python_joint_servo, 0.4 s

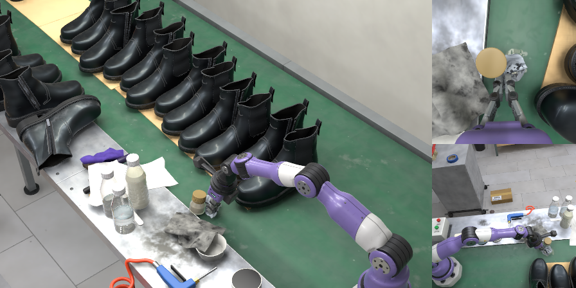R joints 35 60 56 0 44 0, 427 -293 13, 28 -19 -94, -57 -82 0, 1. Camera 211 1052 1402, 11 -75 -65, -99 -11 -4
arm.servo_j([0.602, 1.040, 0.984, 0.000, 0.768, 0.001])
arm.gripper.move(0.001)

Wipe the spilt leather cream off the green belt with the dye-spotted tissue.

arm.servo_j([0.630, 1.078, 0.911, -0.001, 0.809, -0.002])
arm.gripper.move(0.000)
